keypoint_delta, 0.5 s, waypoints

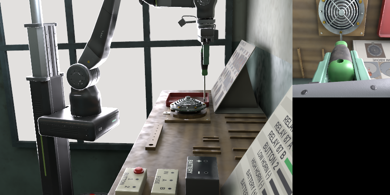R 217 157 1226, 0 100 0, 6 0 100, 31. Base. Camera 378, -1 23 97, 100 4 0

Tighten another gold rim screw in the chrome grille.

R500492503526501517472501481 B500500500
